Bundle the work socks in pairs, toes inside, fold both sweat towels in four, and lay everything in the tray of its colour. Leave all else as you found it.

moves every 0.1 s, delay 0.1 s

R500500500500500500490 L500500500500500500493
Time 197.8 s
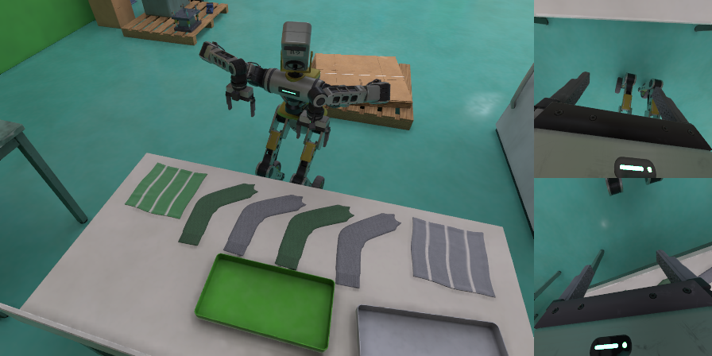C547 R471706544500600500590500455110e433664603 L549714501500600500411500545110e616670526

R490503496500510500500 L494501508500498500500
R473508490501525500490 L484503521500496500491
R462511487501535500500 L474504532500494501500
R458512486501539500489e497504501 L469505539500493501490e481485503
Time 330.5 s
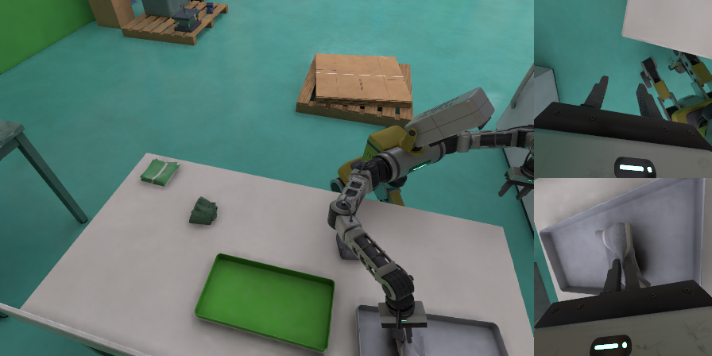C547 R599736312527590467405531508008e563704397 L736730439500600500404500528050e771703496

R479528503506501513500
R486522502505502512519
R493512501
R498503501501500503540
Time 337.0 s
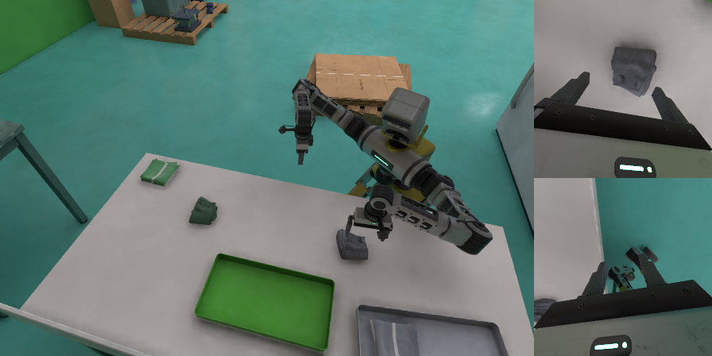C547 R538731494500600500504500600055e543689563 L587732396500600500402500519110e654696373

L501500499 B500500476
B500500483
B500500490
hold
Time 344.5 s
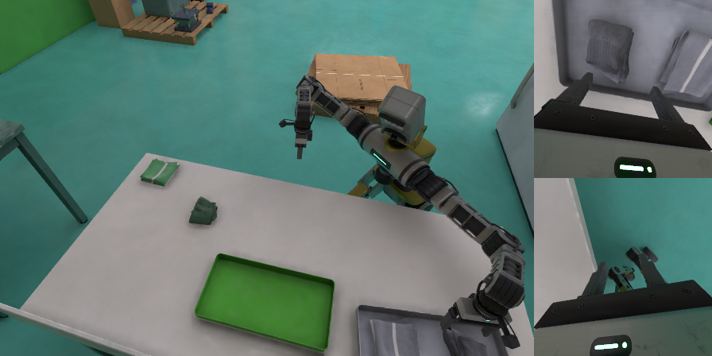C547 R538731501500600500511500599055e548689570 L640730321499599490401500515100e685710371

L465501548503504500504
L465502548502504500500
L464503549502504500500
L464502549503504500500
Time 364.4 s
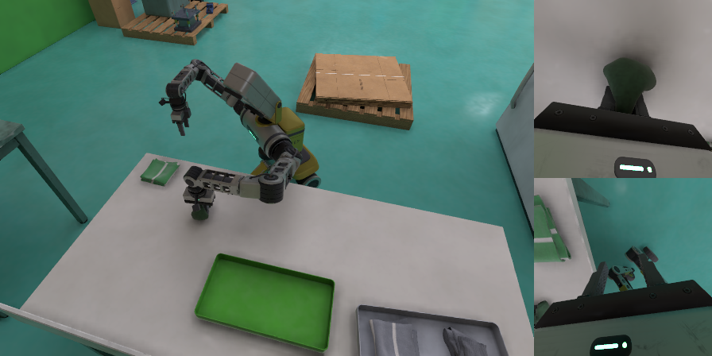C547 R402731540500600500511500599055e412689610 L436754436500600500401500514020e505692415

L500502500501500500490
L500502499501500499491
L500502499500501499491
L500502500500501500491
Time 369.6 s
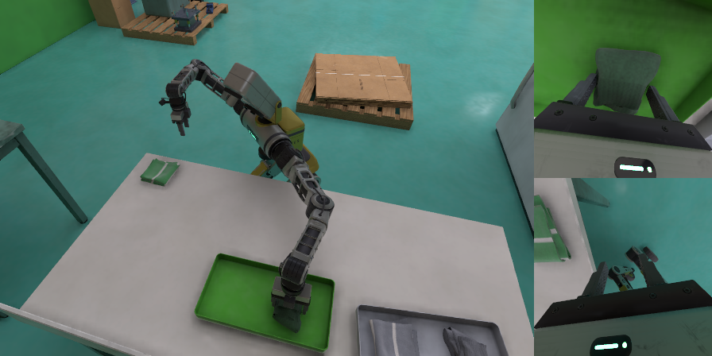C547 R402731540500600500511500599055e412689610 L521750339497599490597500475099e548712410

hold
hold
hold
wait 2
L499481502
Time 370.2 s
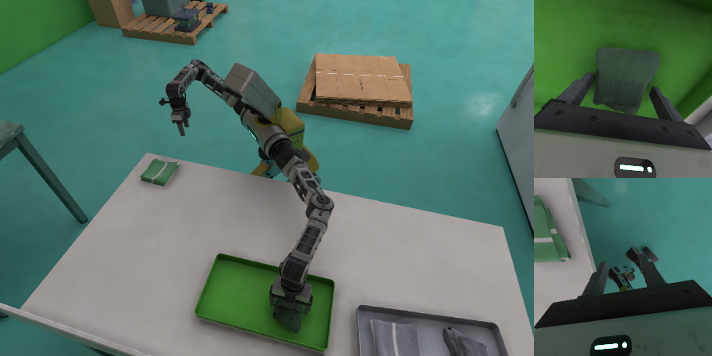C547 R402731540500600500511500599055e412689610 L521750339497599490597500475100e548712410

L497462506
L488455516501502500500
L479461524502507499492
L471475531503519497500
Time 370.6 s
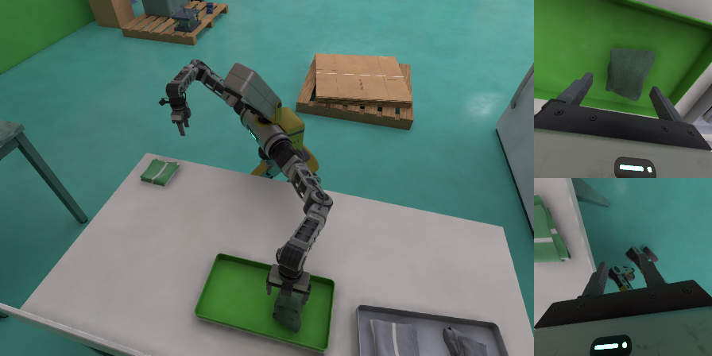C547 R402731540500600500511500599055e412689610 L517735344497599490596500473100e546708410

L466489536505531497489e499493501
L461499539506534497500
L458501543506532497494
L456503545506530497500
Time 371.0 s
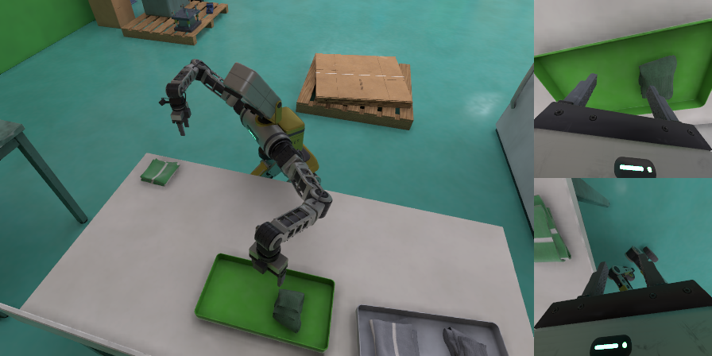C547 R402731540500600500511500599055e412689610 L501730360499600498576499435081e545705411

L455502545506530497495
L455503545505531497500
L455502545505531497495
L456502545506530497500e472484501
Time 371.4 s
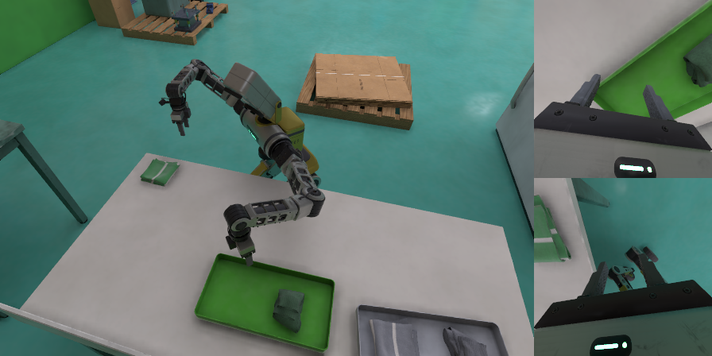C547 R402731540500600500511500599055e412689610 L481731379505600504539501408071e539702410

L456502545506530497494e468483503
L456502545506530497500e464485504
L456503545506530498497e461487506
L458503545504530498500
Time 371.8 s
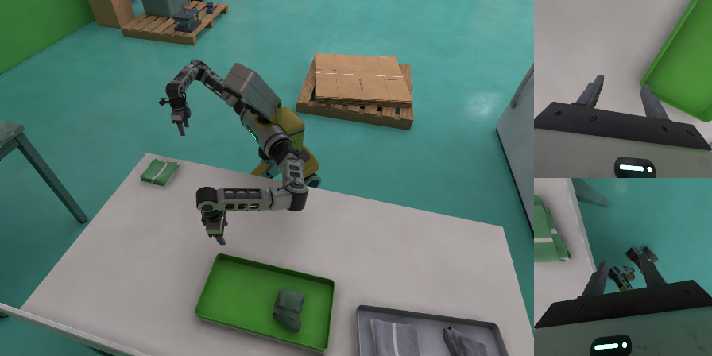C547 R402731540500600500511500599055e412689610 L462731398513599508494509401062e525695411

L460502546501530499500
L461501547499530501500
L462502548497530503500
L463502549496529504500e468489516
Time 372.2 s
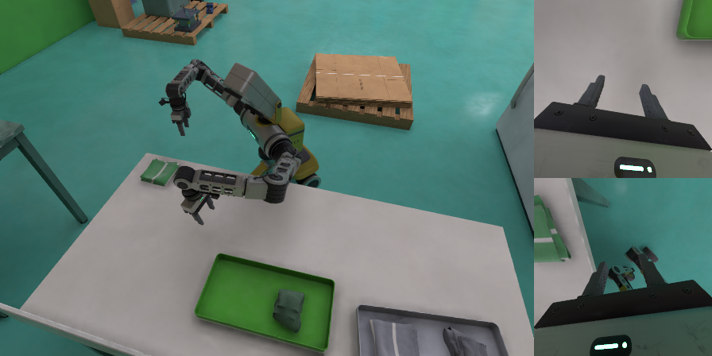C547 R402731540500600500511500599055e412689610 L444732419516599501450509414062e508691415

L464502549496529504500e467488519
L464501549495529504500
L463502549495529503500
L463501550496529503500
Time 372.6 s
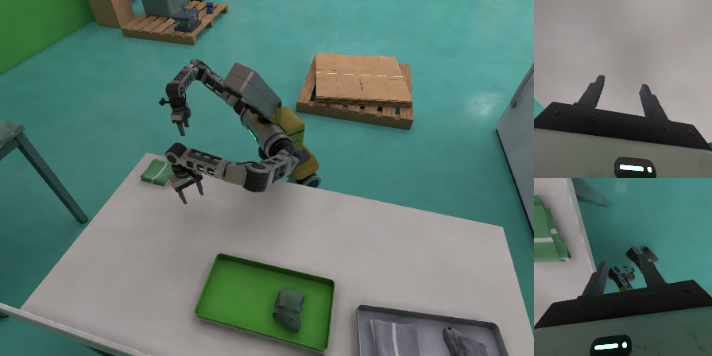C547 R402731540500600500511500599055e412689610 L428733440509599488417500444062e493686423

L463501550496530504500
L463501550496530504500
L463502550495529503500e469498537
L462501550495529503500e472499540
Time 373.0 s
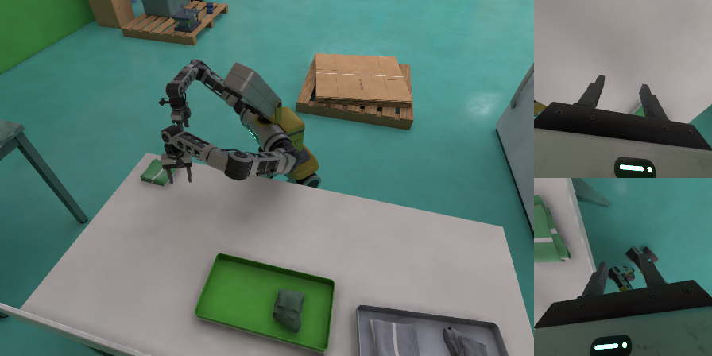C547 R402731540500600500511500599055e412689610 L411733462497598480401494486062e477685436

L463500549496529504500
L468501544497525504500
L474501535497520503500
L485500520498512502500
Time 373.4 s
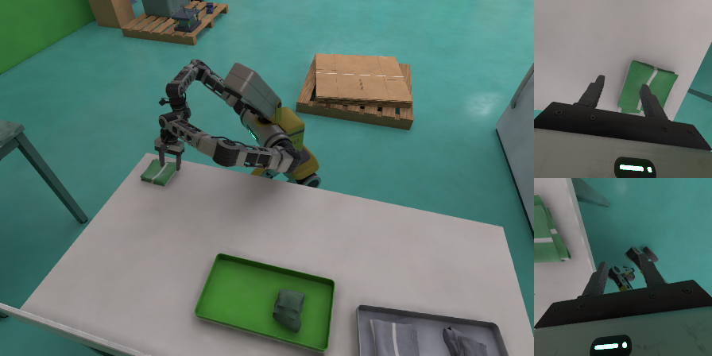C547 R402731540500600500511500599055e412689610 L396734482484596477404490526062e465686453

hold
hold
L500500499
L500503500500499500500
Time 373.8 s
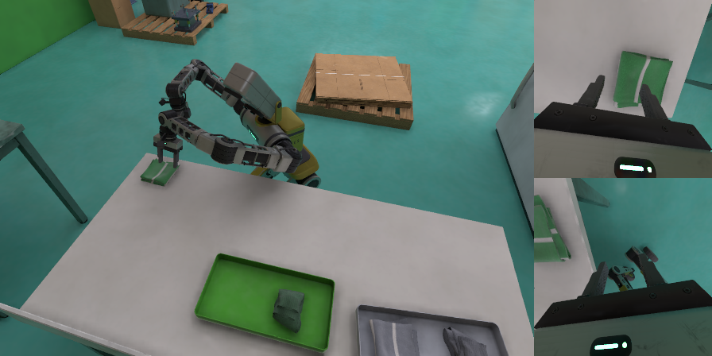C547 R402731540500600500511500599055e412689610 L393734485481596477406489533062e463687457

L499515500500497500500
L498529501500496500500
L498535502500496500500
L499534502500497500500
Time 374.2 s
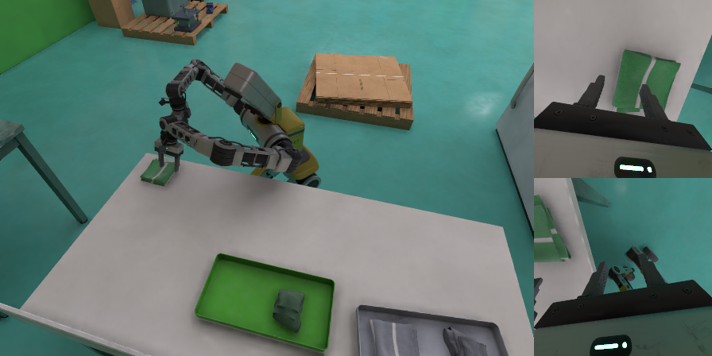C547 R402731540500600500511500599055e412689610 L392742486482596477405489529062e461690457

L499527501500498500500
L499519500500499500485
L496510501
L493504502500500500471
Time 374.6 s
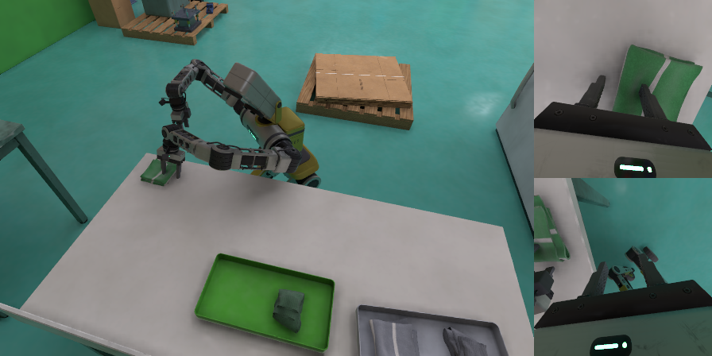C547 R402731540500600500511500599055e412689610 L392752486482595476404489527048e459695456

L492503502
L492504502500500499490
L492504502500500499490
L492504502500500499490
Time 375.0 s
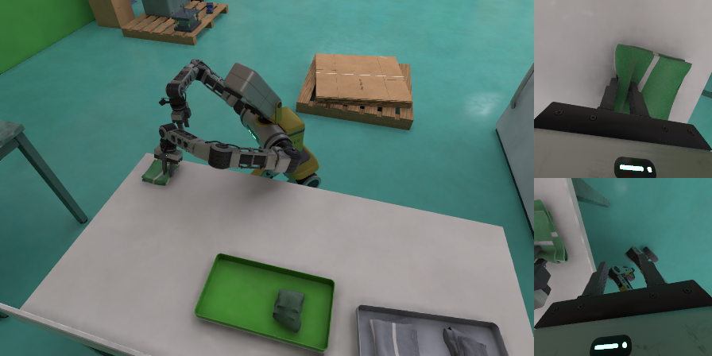C547 R402731540500600500511500599055e412689610 L388752487482595476404489526021e458696459

L491504503500501499490
L492505502500501499493
L495504501500500499493
L498504500500500499494
